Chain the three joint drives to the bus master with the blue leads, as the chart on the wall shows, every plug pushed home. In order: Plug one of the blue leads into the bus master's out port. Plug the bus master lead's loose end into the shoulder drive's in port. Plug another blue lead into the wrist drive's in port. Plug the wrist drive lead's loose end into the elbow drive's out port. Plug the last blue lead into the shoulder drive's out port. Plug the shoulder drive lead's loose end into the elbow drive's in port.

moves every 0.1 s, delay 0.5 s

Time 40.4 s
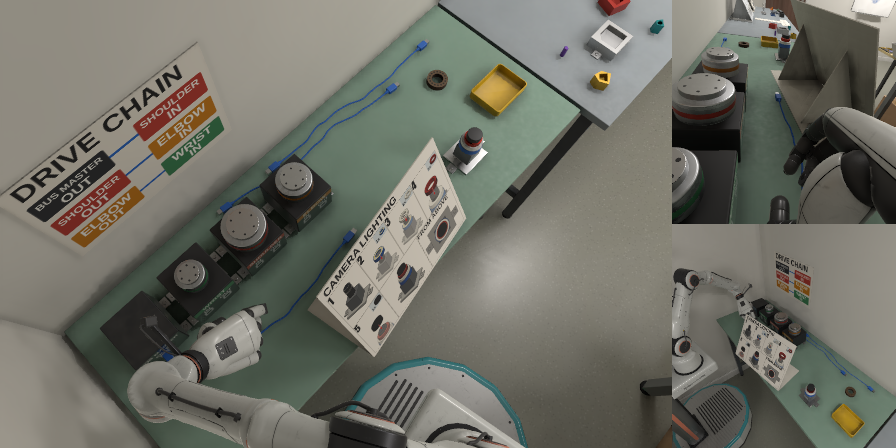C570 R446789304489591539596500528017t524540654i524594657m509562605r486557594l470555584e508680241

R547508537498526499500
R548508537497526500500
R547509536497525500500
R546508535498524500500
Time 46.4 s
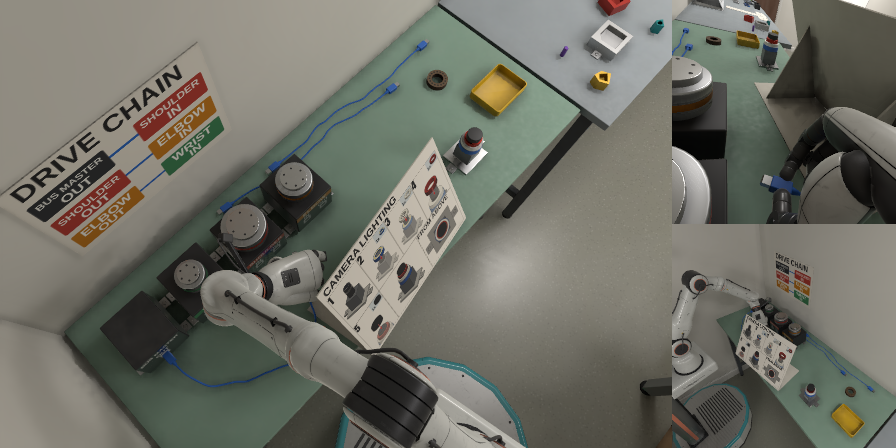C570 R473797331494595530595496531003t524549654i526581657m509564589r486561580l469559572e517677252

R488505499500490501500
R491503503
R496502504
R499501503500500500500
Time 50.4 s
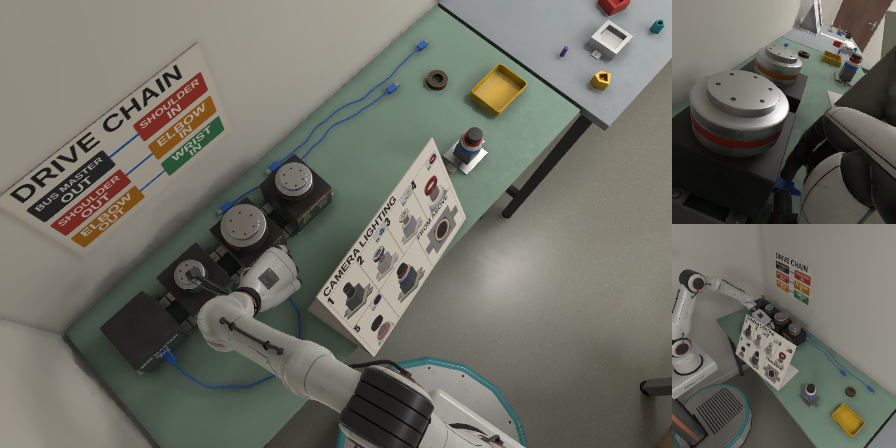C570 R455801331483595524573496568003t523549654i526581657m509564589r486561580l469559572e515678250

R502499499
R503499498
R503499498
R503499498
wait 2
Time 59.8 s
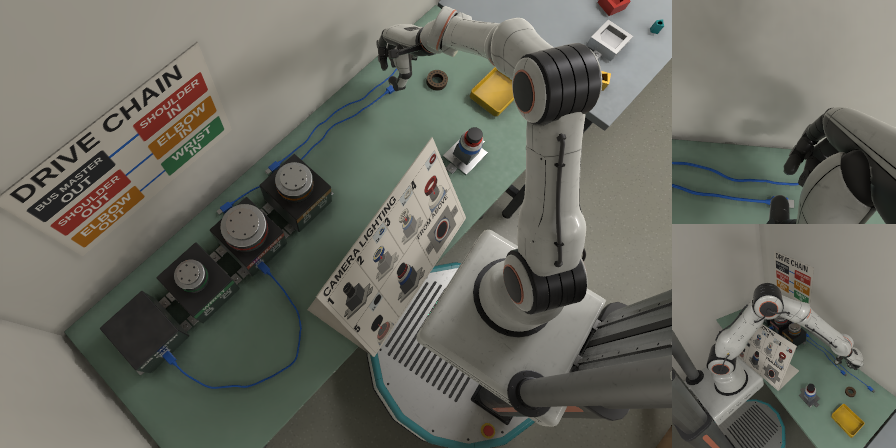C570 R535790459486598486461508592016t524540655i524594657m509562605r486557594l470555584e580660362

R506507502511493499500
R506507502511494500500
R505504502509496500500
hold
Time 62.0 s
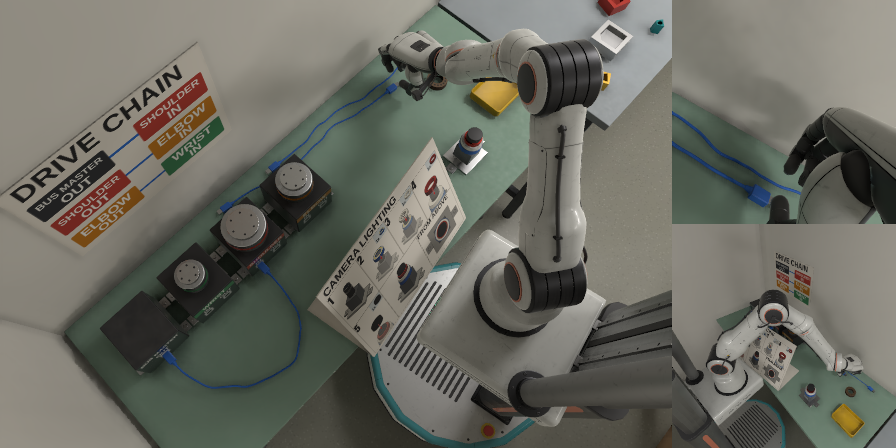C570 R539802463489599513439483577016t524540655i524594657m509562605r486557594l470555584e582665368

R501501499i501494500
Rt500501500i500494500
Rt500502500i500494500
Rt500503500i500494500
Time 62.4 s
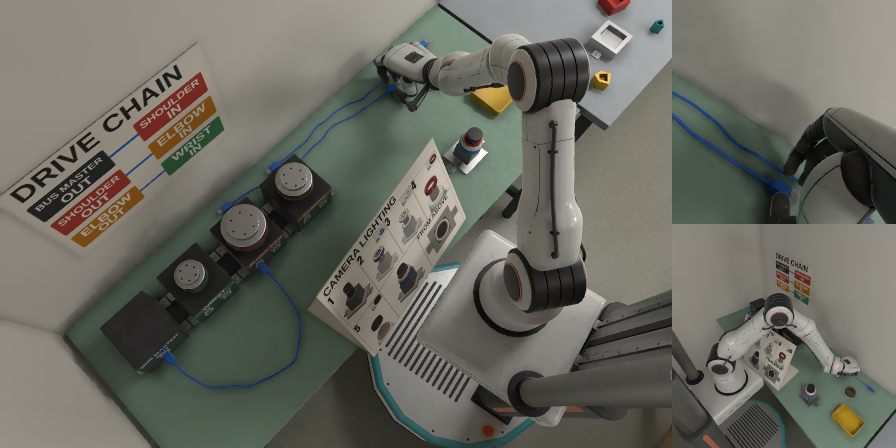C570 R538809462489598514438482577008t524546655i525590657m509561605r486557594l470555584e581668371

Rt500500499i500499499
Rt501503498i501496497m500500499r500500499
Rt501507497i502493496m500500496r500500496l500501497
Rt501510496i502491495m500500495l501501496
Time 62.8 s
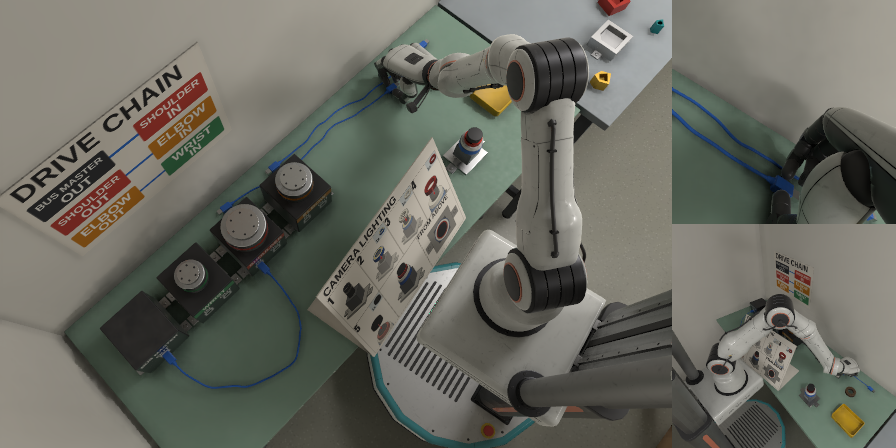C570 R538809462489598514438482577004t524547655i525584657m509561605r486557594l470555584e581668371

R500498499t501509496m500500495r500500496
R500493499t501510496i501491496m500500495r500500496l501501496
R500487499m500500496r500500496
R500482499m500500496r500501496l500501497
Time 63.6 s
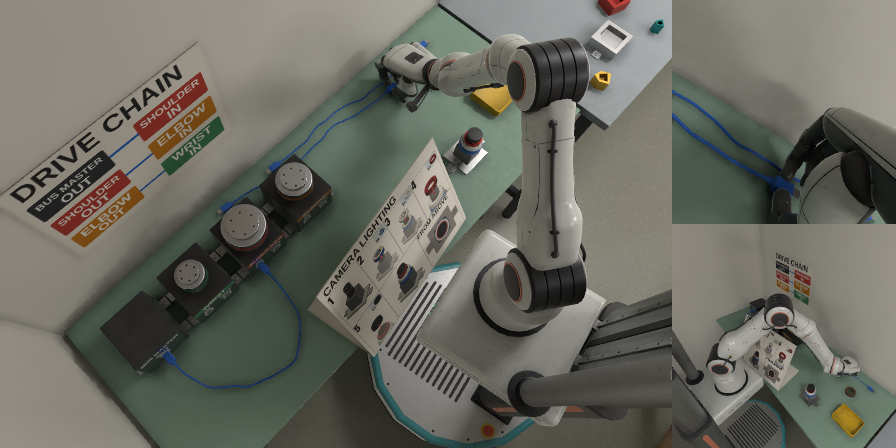C570 R538807463489598514438482577002t524548654i526581656m509562597r486557587l470557578e581667370

Rm500502498r499502498l500501498
R502498500t502512495i502490496
R510490500500501500500t502515493i502487494m500502499r500502499
R520481501500502500500r500502499
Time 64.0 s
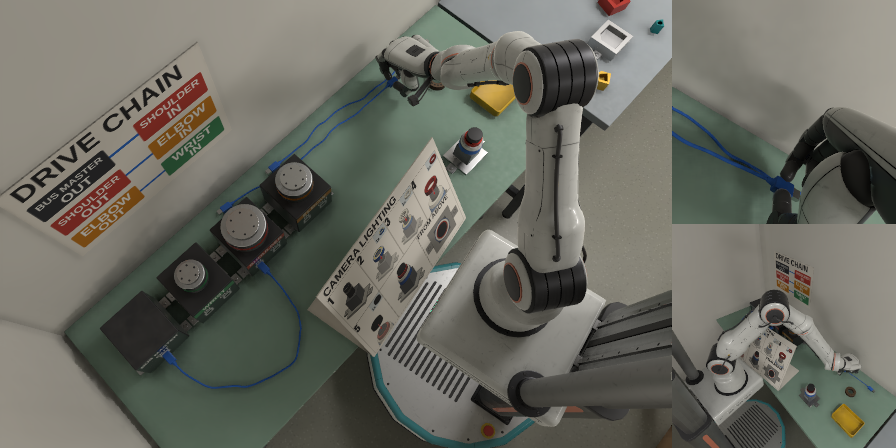C570 R538801462489598514438482577002t524548655i526581656m509562592r486558582l470558574e582664367

R531474502500503500500t503516492i503486493
R537473503499504500500
R542475503499505500500
R546477503500505500500
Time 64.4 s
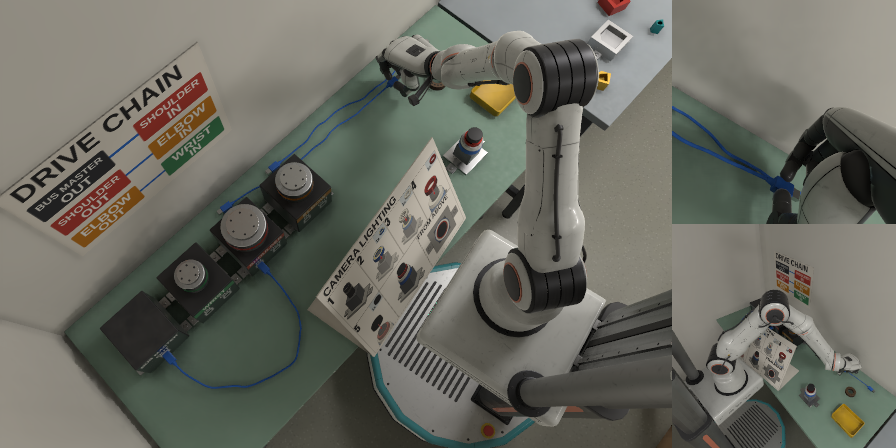C570 R539800463489598514439482577003t524548655i526581656m509564590r486560580l469559573e582663366

R549479503500505500500
R550482502499504499500
R551484503499504499500
R551484504499505500500
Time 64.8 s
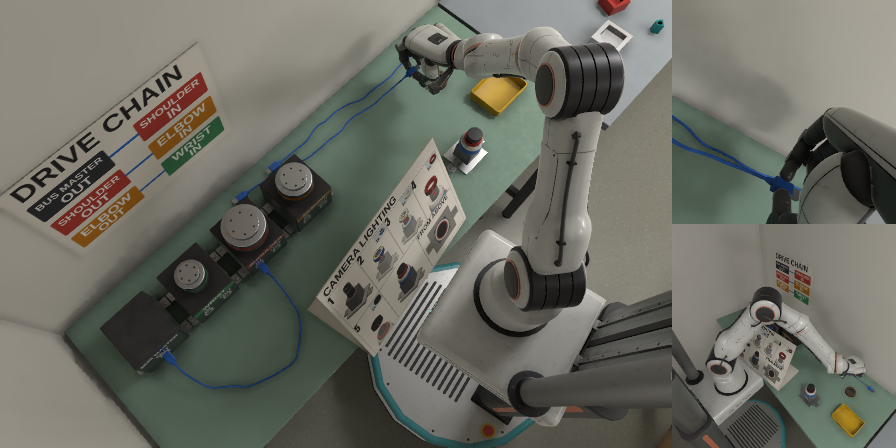C570 R555789464490598514443482581003t524548655i527581656m509564589r486561580l469559572e589657360

R550485505500505500500
R546487507500504499500
R534494518499500499500
R520501531499497499500
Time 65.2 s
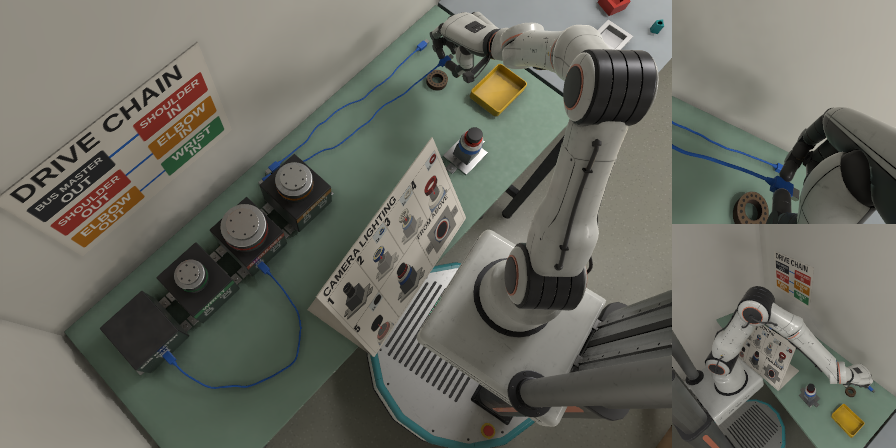C570 R576781466491598515449482584003t524548654i527581656m509564589r486561580l469559572e597654355

R499510539500493499500
R482515541501490500500
R474519541501489500500
R474521541501490500500
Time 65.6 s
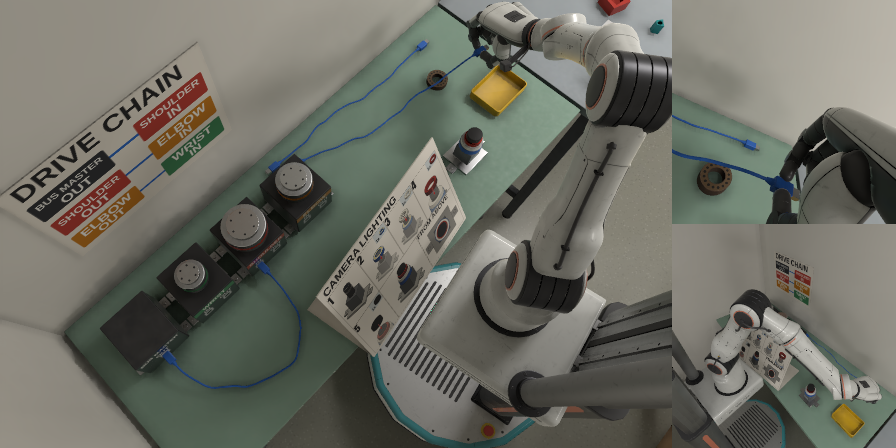C570 R595776470491598516453482586003t524548654i527581656m509564589r486561580l469559572e604655355

R476524539502490500500
R477529536502491501500
R480533531502492501500
R484535526502494501500
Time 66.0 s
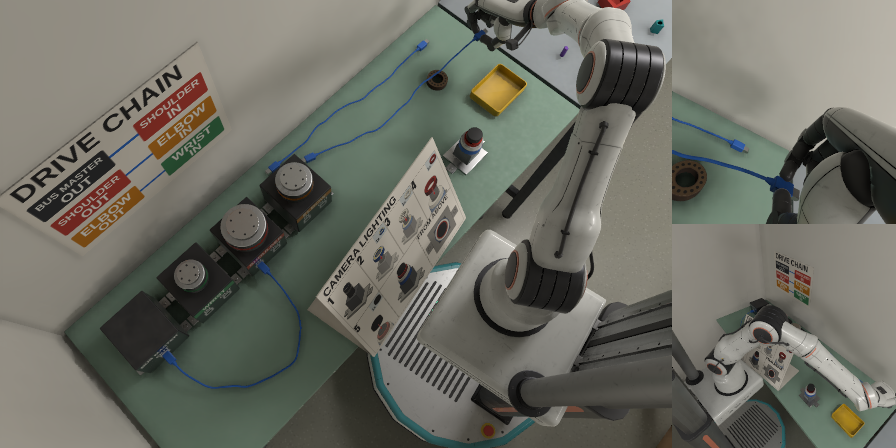C570 R591783488490599513441484579003t524548654i527581656m509564589r486561580l469559572e605668371

R489532516502496501500
R494526506
R498518501
R499512500t503512495i501490496
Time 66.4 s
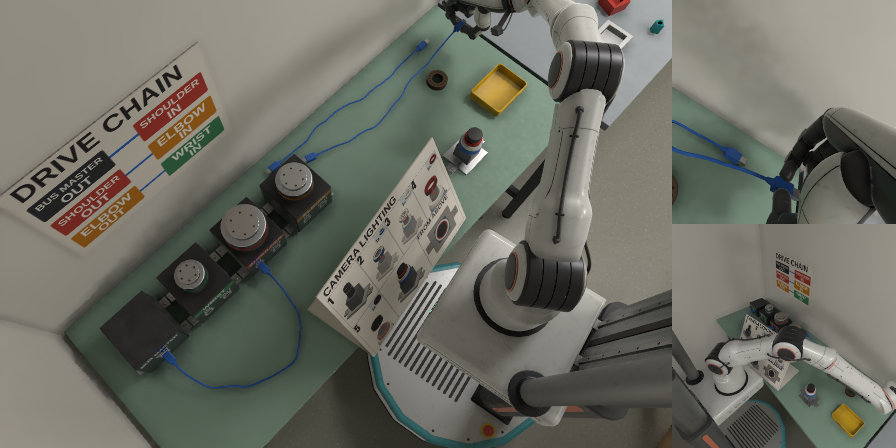C570 R583796503488599510431484570003t524548654i527581656m509564589r486561580l469559572e604689386

R499506500t501504498i500496498
Rt500499500i500501500
Rt500499500
Rt500498500i501502500
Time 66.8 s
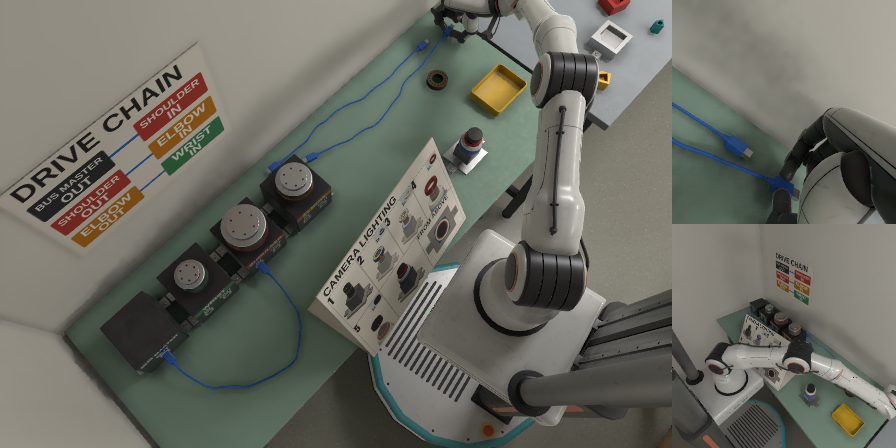C570 R580808508487599511428484568003t524548654i527581656m509564589r486561580l469559572e604702391

Rt500498500i500502500
Rt500494500i499507499m500499502r500499502l500499502
Rt500491500i498510499m500499508r500500505
Ri498508500m500497511r500497508l501497507
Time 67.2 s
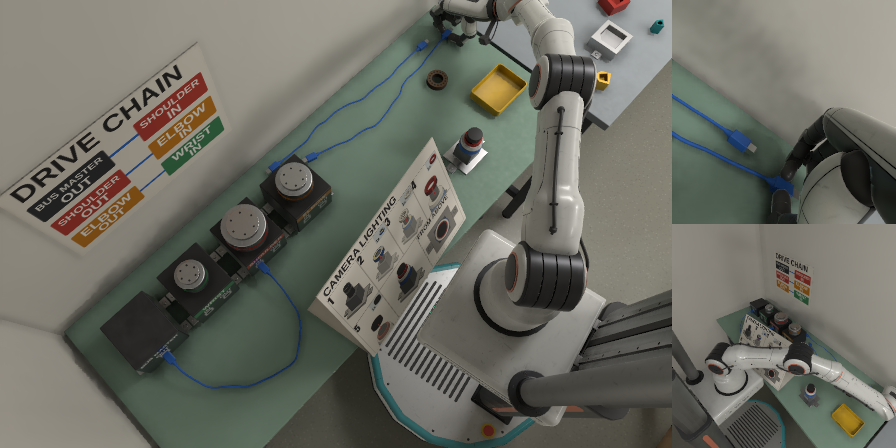C570 R580809508487599511428483568005t524547655i526582657m509564589r486561580l469559572e604703392

Rt500494500m500498510r500499504l501499504
Rt499496501m500500507r500496506l502497505
Rm500501504r500497505l501498504
R501497498m500501503
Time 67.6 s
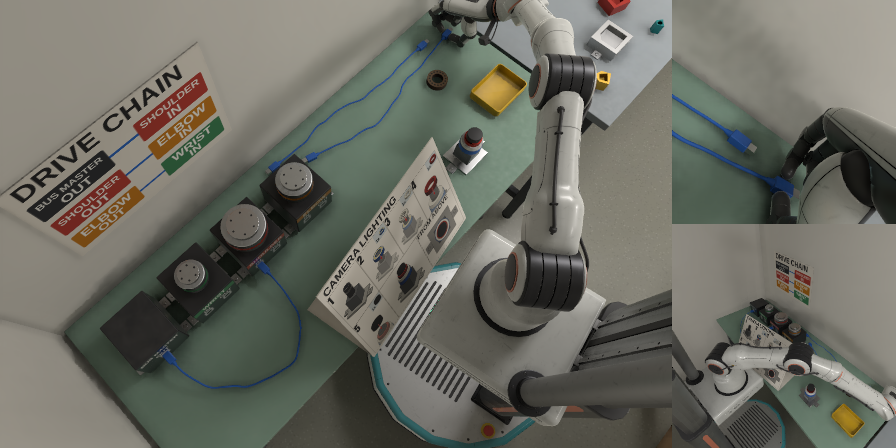C570 R580809508487599512428483568013t524542654i526589656m509563592r486560582l469558574e604703392

R500486497r500500503l500500502
R497472494r500501502l500501502
R483465482498502501500t501503500
R469469467494504503500t501504500l500501502
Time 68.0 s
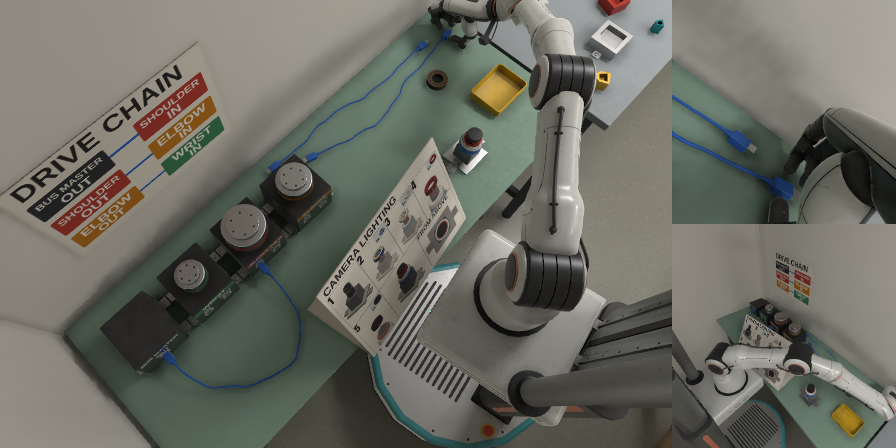C570 R580809508487599511428483568019t524537654i524593657m509562604r486556590l470555581e604703392

R460478459491505504500
R459485456490506505500t500502500
R458493455491505504500
R457497454492504503500
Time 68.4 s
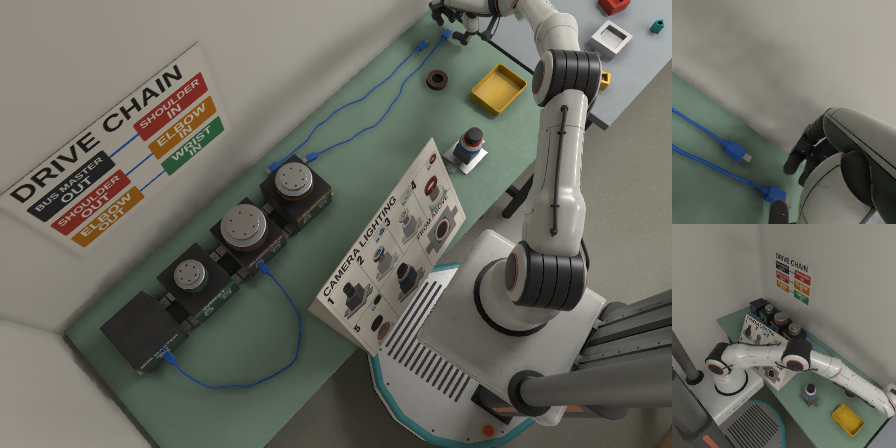C570 R577800505486598511430483569021t524536655i524594657m509562605r486557593l470555584e602693388

R455500453493503502500
R456500453494502501500
R456501452494502500500
R454501452494502500500
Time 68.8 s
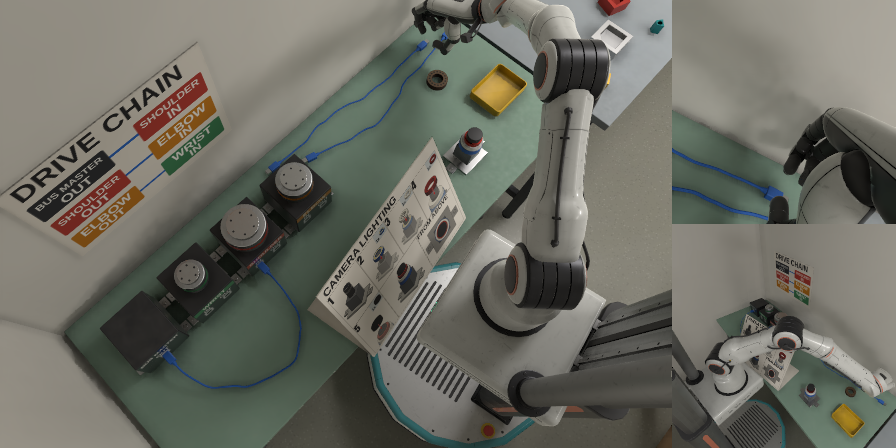C570 R559793487481598501437487576017t524539655i524594657m509562605r486557594l469556585e595676379

R453502453495501500500
R453503452495501501500
R455503453495502501500
R455502453496502501500
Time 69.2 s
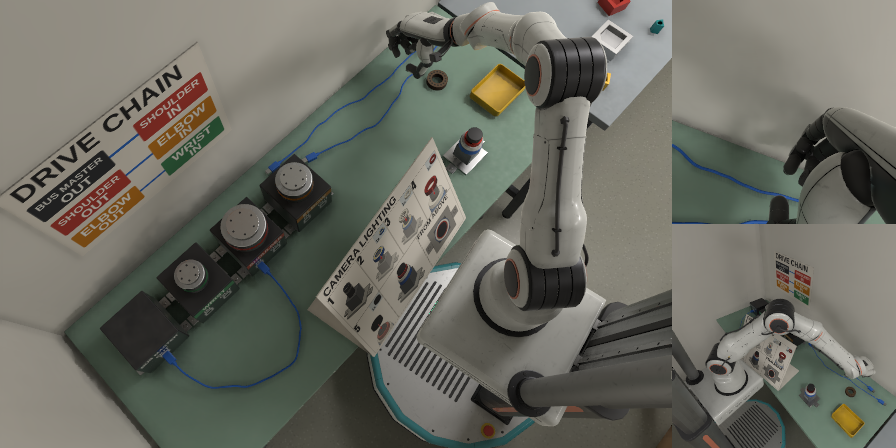C570 R540794466479597493441493580017t524540655i524594657m509562605r486557594l469556585e586666370

R455501453497502502500
R456503453497503502500
R461504455497504503500
R466505457498504503500
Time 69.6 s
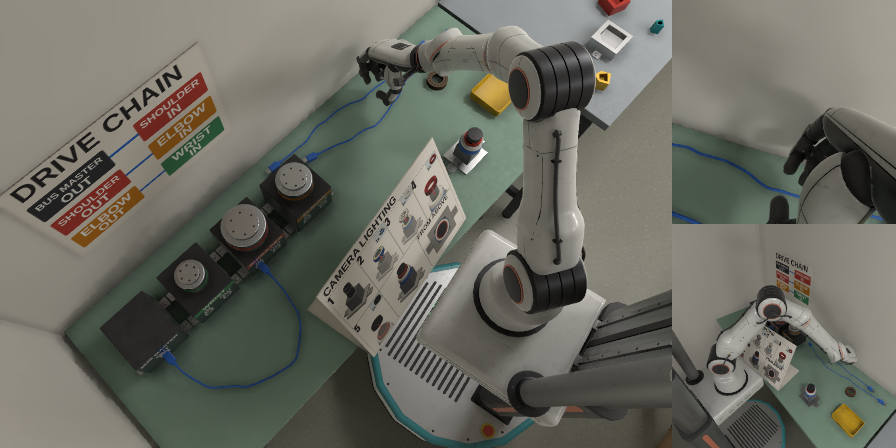C570 R519795446478597487444498583017t524540655i524594657m509562605r486557594l469556585e577660362

R472504462498503503500
R475503465498503503500
R483502474499503502500
R492501487
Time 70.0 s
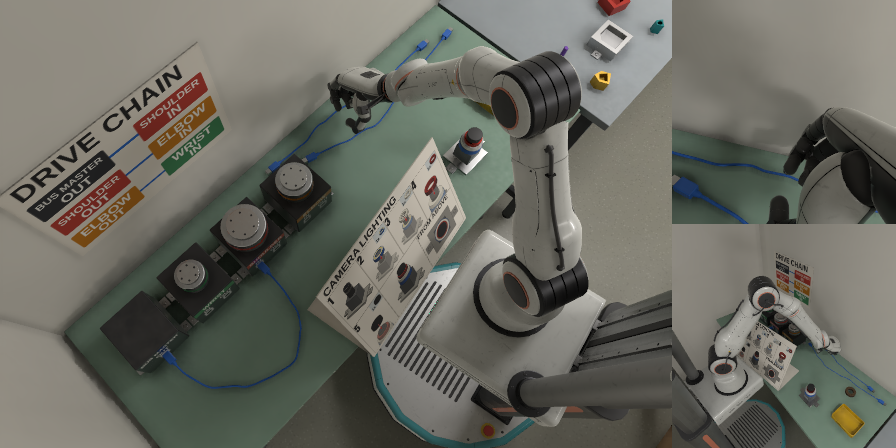C570 R500797427474595484448500585017t524540655i524594657m509562605r486557594l469556585e568657353

hold
hold
hold
hold
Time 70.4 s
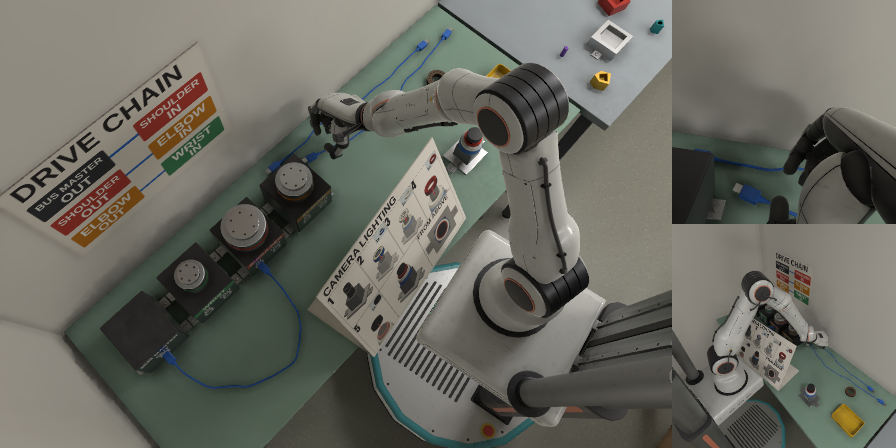C570 R488798412471594484452500588017t524540655i524594657m509562605r486557594l469556585e563655348

R494509495501499501500
R488519491502498502500
R489522492
R493517496t500502500i500497500
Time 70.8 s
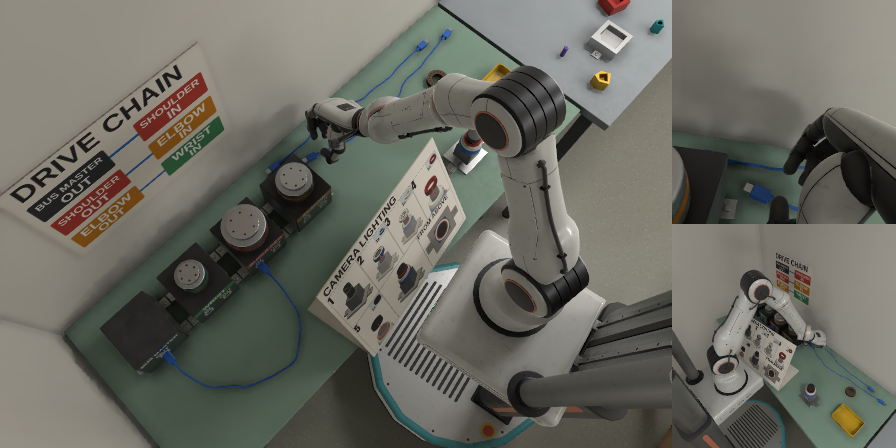C570 R488798412470594484453500588017t524540655i524594657m509562605r486557594l469556585e563655347

R497513498t500504500i500495500
R499509499i500495500
R501505499501500500500t500503500i501495500
Rt500503500i501495500
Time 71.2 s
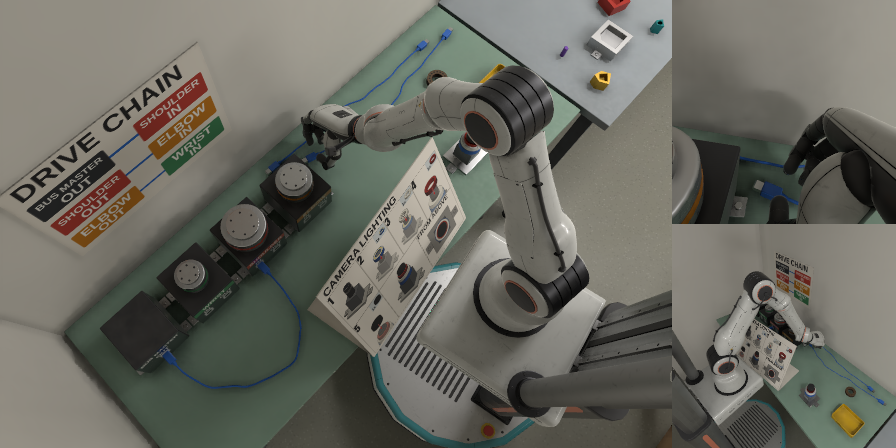C570 R484805409469594485451498587017t524540655i524594657m509562605r486557594l469556585e558659350

Ri501495500
Rt500503500i500495500
Rt500504500i500495500
Ri500495500
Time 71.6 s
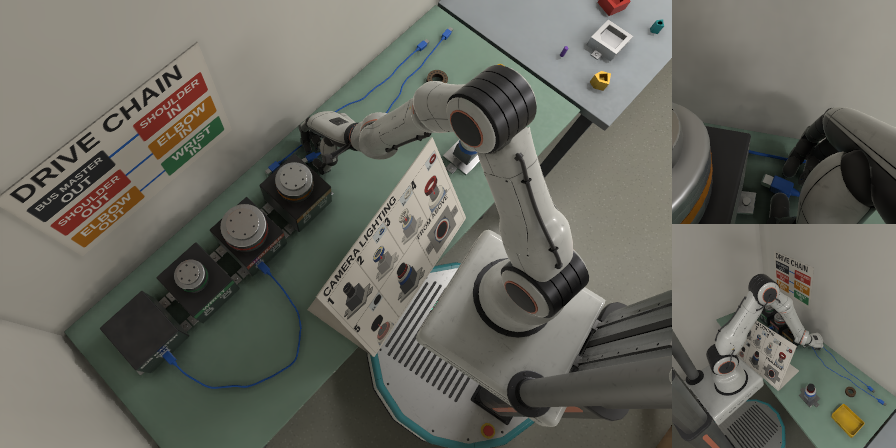C570 R483809409469594485451498587011t524543655i525588657m509562605r486557594l469556585e556662353

Rt500500499i500498499
Rt501504497i501495497m500500498r500501498l501500498
Rt501508496i502492495m500499495r500500496l501501496
R500498499t501509496i502491495r500500496
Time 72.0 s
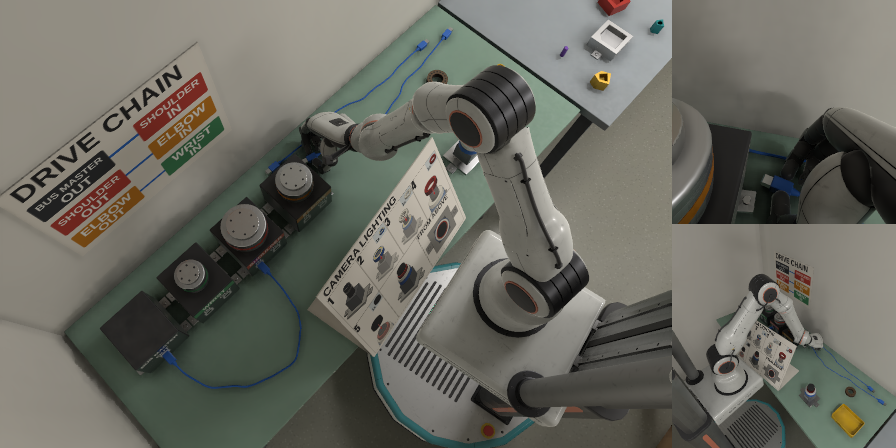C570 R483810409469594486451497587004t524547655i525583657m509562605r486557594l469556585e556662353

R500493499t501510497i502490496m500500495r500500496l501501496
R501486500i501491496m500500495r500500496l501501497
R501479500r500501496l501501497
R501477500t501510496m500500496r500501496l500501497
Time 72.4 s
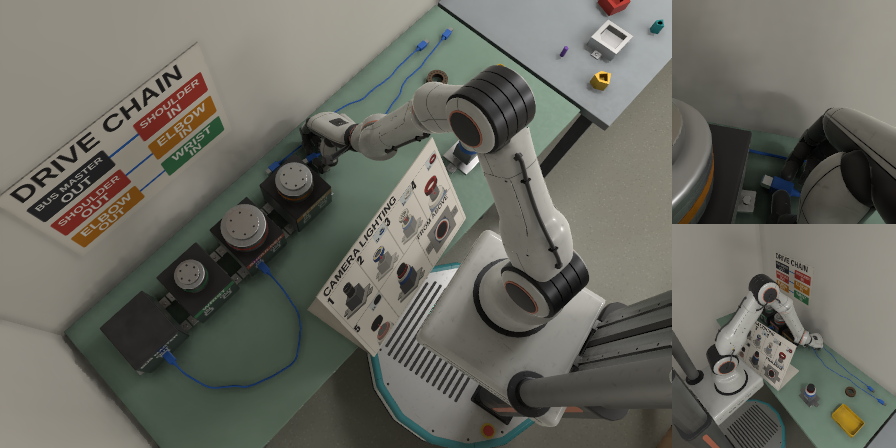C570 R483810409470594486451497587003t525547654i526581656m509562603r486557591l470556583e556662353

R500484500m500500496r500501496l500500497
Rm500500496r499501496l500500497
Rm500501496r499501496l500501497
R501500499
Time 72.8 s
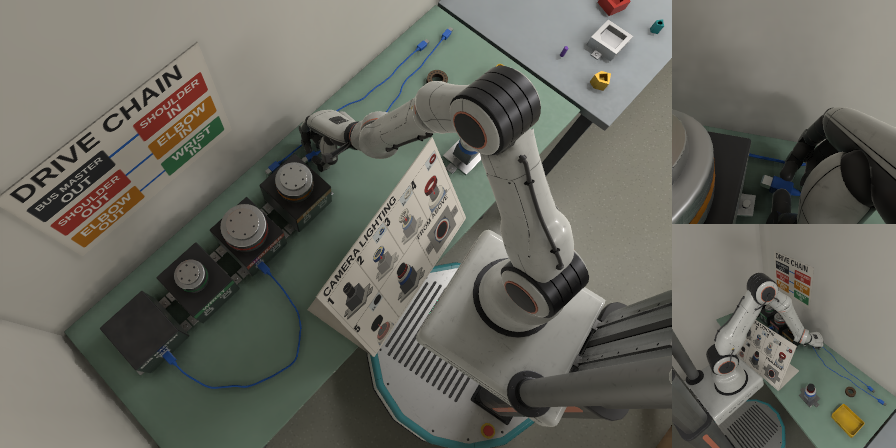C570 R483804409469594486451497587002t524548655i526581657m509561596r486557586l470558578e558659350

R502498499499500501500t502511495i502489494m500502498r500502498l500501498
R505491496496500502500t502514494i503486493
R508483492493500502500t502515493i503486492r500502499
R511479490492500502500i503485492
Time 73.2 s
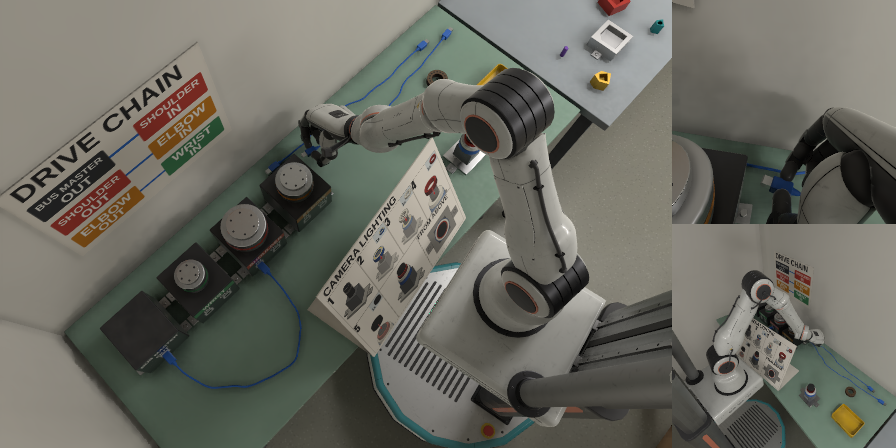C570 R483801409470594486451497587002t524548654i526581657m509562591r486558581l469558574e559657348

R511479489491500502500
R512479488490500502500
R513477486490500501500
R514476486491500500500
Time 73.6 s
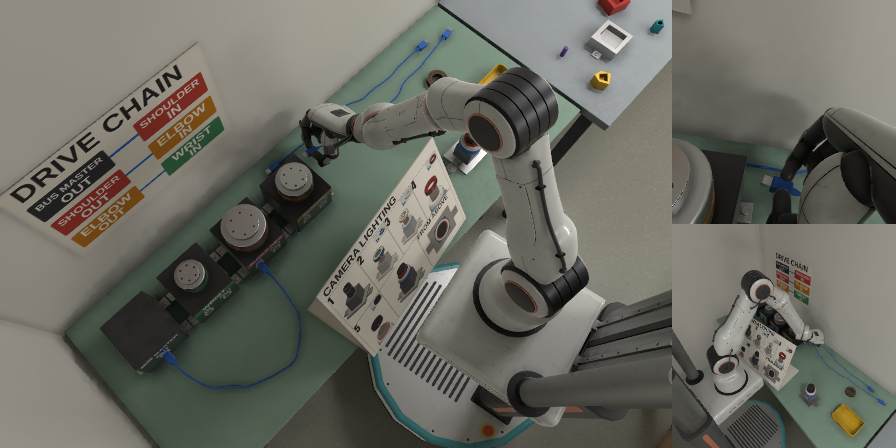C570 R484797407467593481451501587003t524548654i526581657m509564589r486560580l469559572e562655346

R514475484490500499500
R515473481490501497500
R515472479490501496500
R511471473491501494500
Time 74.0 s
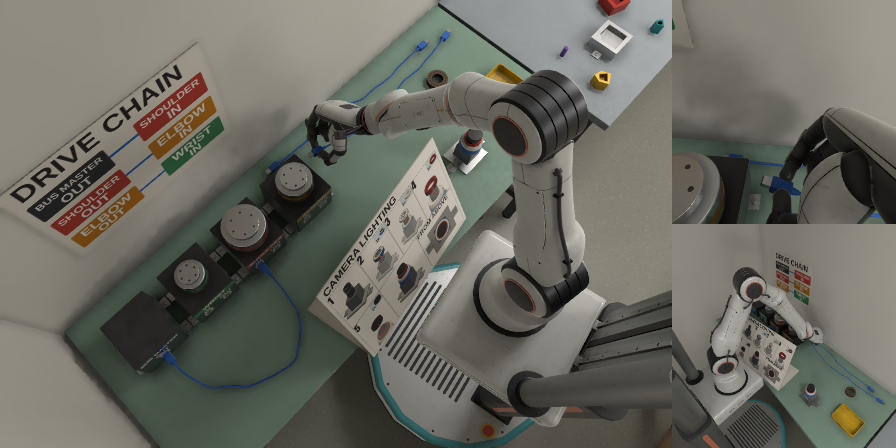C570 R489787402465588469452511587003t524548654i526580657m509564589r486561579l469559572e569650341

R507472468493501492500
R501473463495502490500
R497476460495502489500
R493479458497503489500
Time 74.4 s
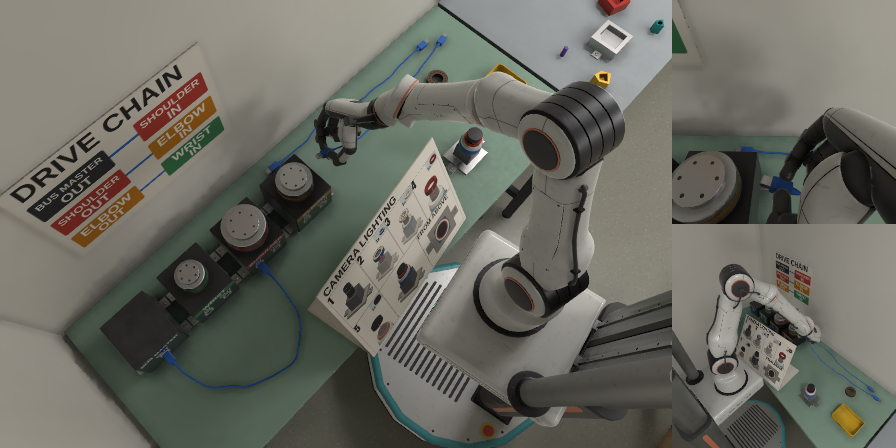C570 R495776393466585459454523586003t524548654i526580657m509564589r486561579l469559572e577644332

R489486457499504489500
R485493455501504488500
R482500456502505488500
R480504458503506488500
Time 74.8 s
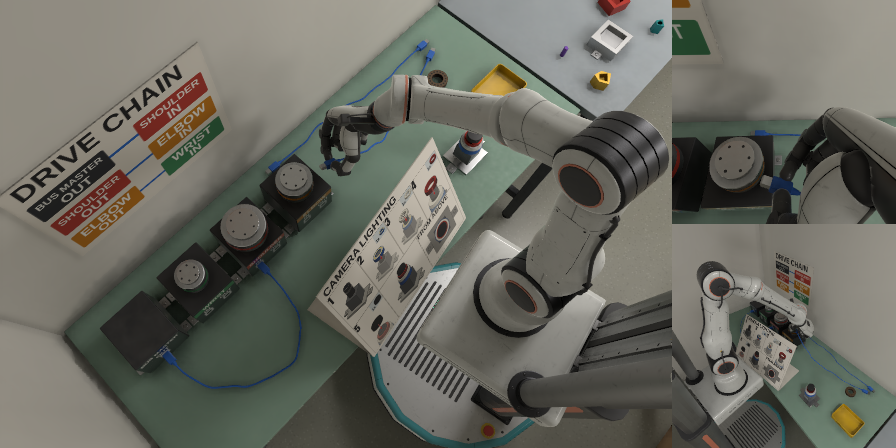C570 R496765378474585453462535585003t524548654i526580657m509564589r486561579l469559572e584641318

R477507456504508488500
R474509455504510490500
R471512453504514494500
R470516455504516498500
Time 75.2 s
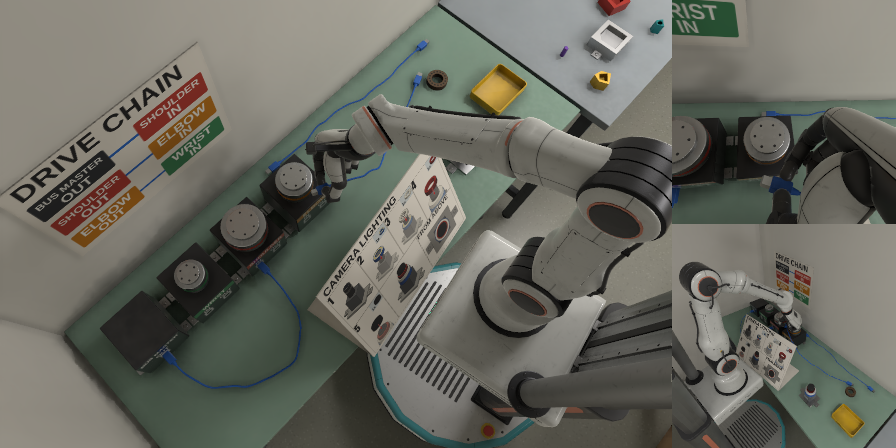C570 R490762360485589457475539589003t524548654i526580657m509564589r486561579l469559572e587640311

R470518456504518501500
R471520458505519503500
R471522459507519504500t503515494
R471525459509520503500
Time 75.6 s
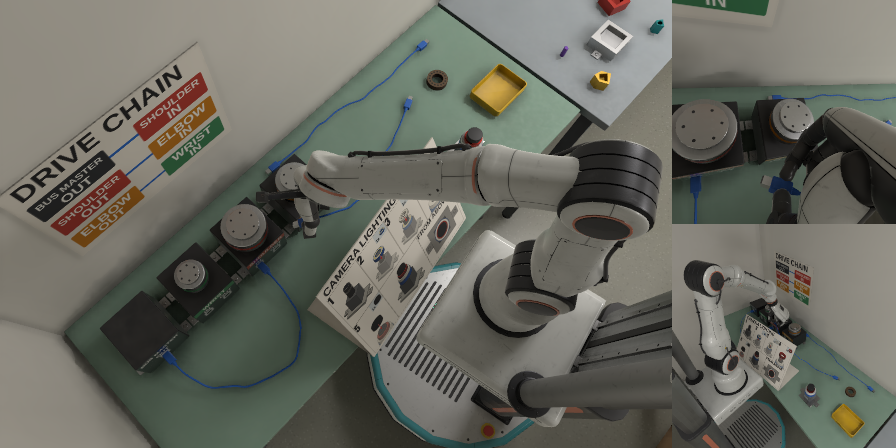C570 R479766342491593465496535594003t524548654i526580657m509564589r486561579l469559572e577641311

R471526460509520503500
R470528461510520503500
R472527465510518502500
R473527467509517501500
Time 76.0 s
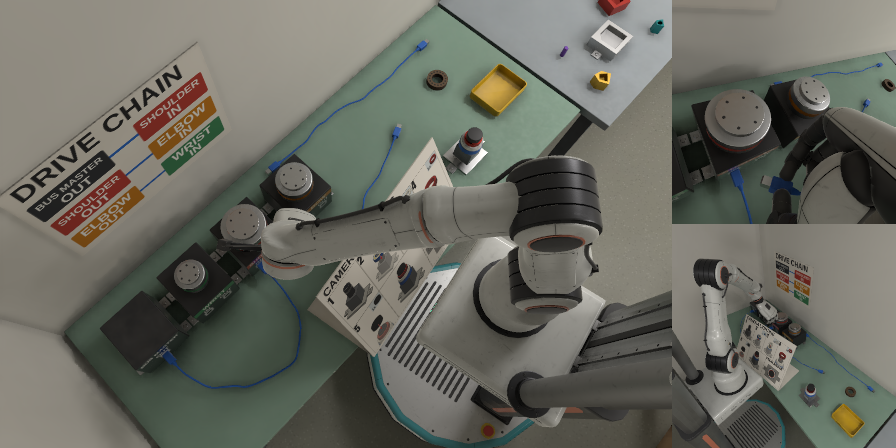C570 R465775324481596479522525594003t524548654i526580657m509564589r486561579l469559572e560646307

R474526470509516501500
R474523474509514501500
R474519480508512501500
R477516486506510501500
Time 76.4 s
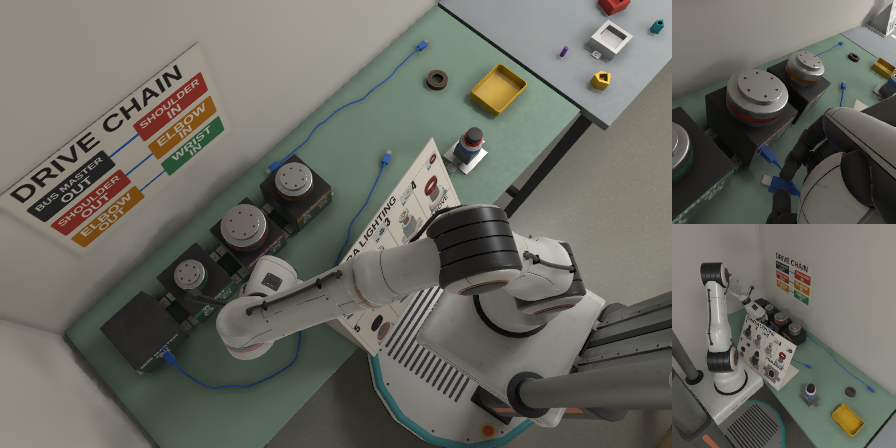C570 R452787309475597501549511586003t525548655i526581657m509564589r486561579l469559572e537660295

R482514493504507501500
R486509500501504501500
R489504504499502501500
R492501506
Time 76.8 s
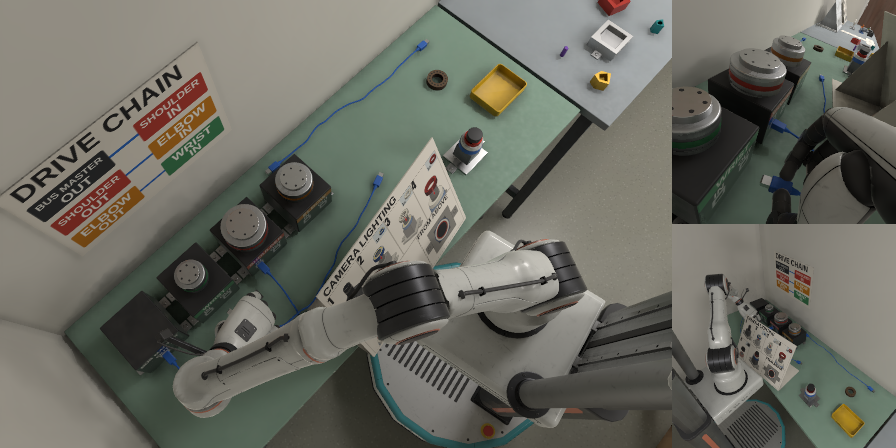C570 R440796299478595521567499574003t525548655i526580657m509564589r486561579l469559572e520683284

R495500505
hold
hold
hold
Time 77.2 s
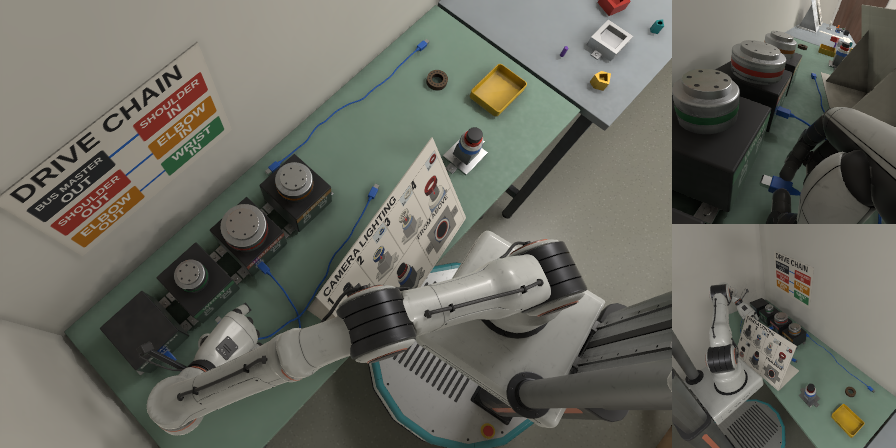C570 R433801297480594527573497568003t525548655i526580657m509564589r486561579l469559572e514696282

R501499500
hold
R500499501
R498498503500501500500
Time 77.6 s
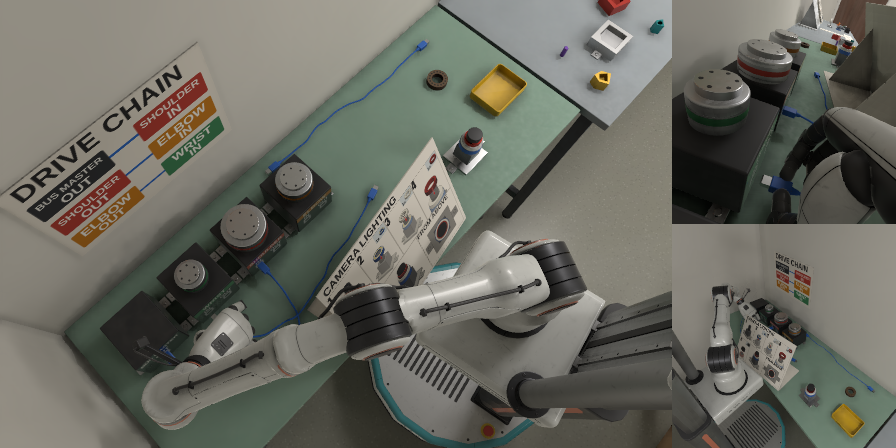C570 R432802299479594526573497568003t525548655i526580657m509564589r486561579l469559572e513697283

R497498504
R497499504
R498500503
R498499503
R499499503
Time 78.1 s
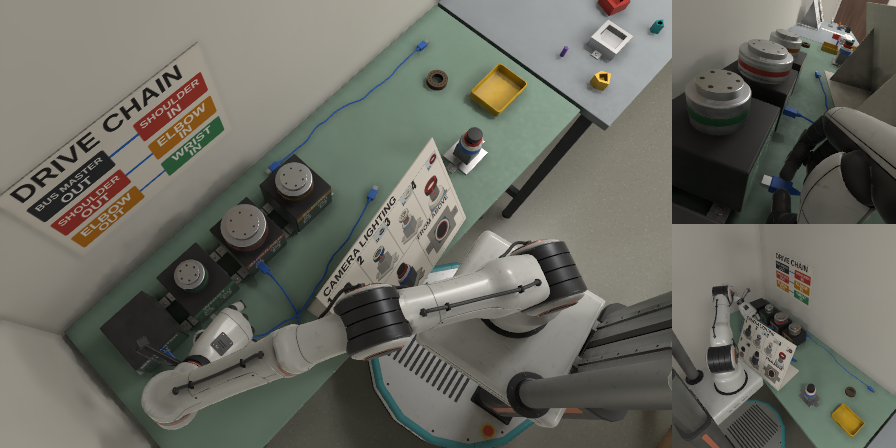C570 R431801299479594526573497568003t525548655i526580657m509564589r486561579l469559572e513698283

R498498503
R497498504
hold
hold
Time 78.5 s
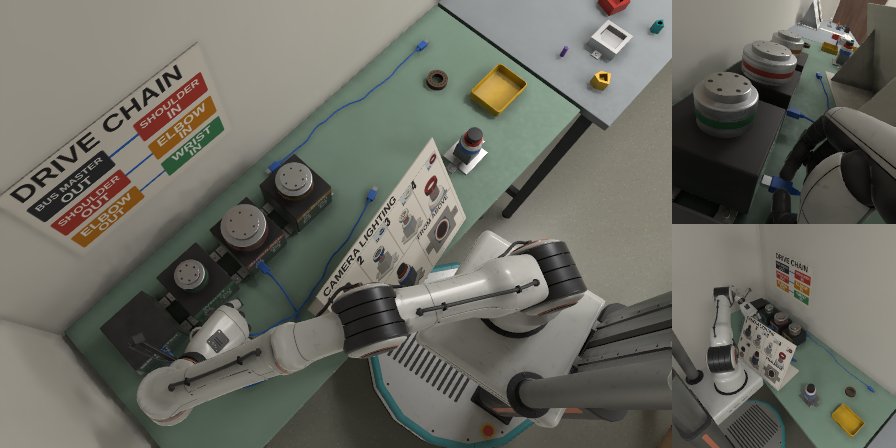C570 R429802300480594526574497568003t524548655i526581657m509564589r486561579l469559572e512700284

R498499503t505515494
hold
R499499502
R501498500
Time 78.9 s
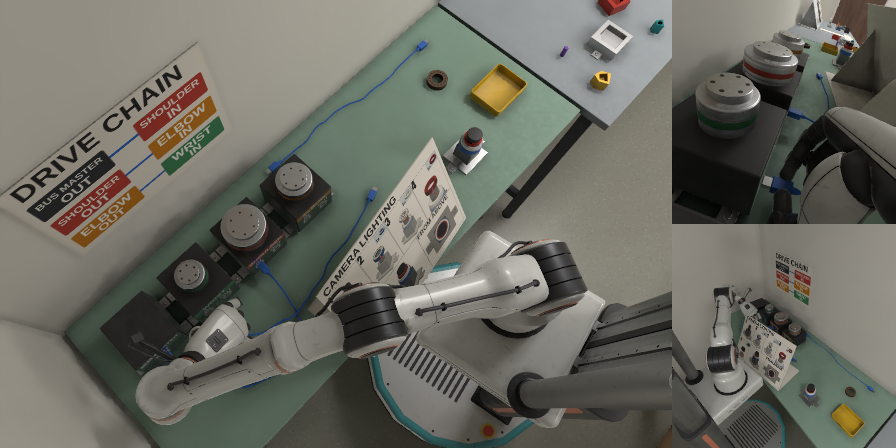C570 R429802301480594526574497568002t523549654i526581657m509564589r486561579l469559572e512700284

R504498498
R506499496
R507500495
R505499496
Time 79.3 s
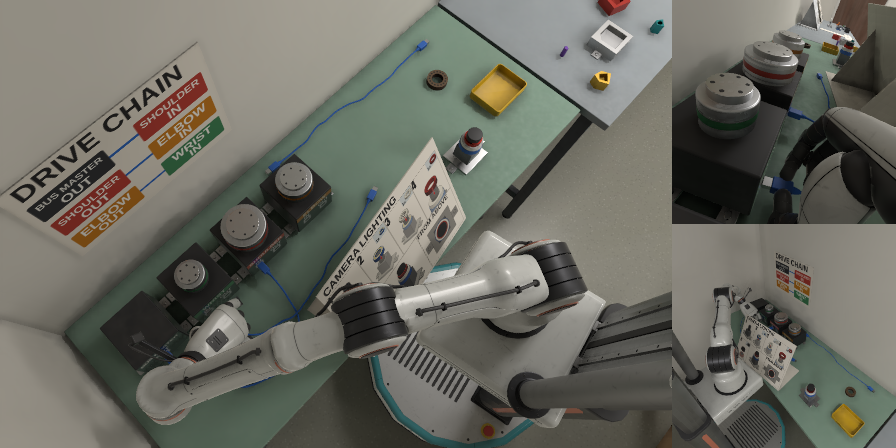C570 R429802301479594526574497568002t523549654i526581657m509564589r486561579l469559572e512700284

hold
hold
hold
hold
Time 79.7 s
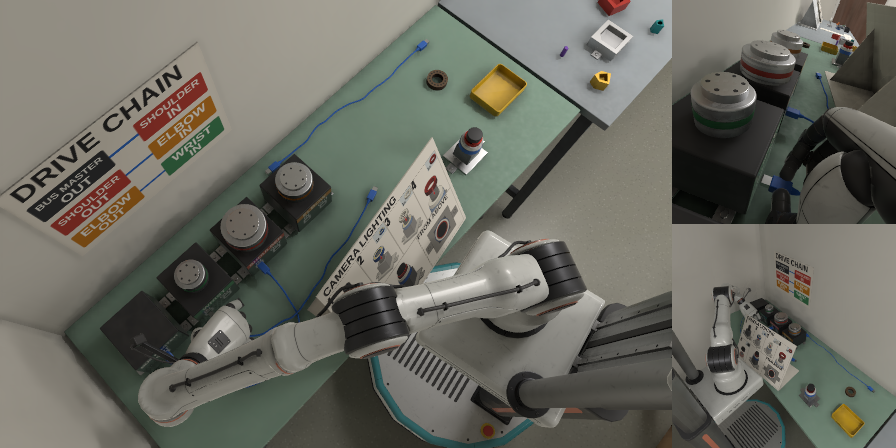C570 R431802299479594526574497568003t525548655i526581657m509564589r486561579l469559572e513698283

hold
R503499501
hold
R502499501
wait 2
R499498502
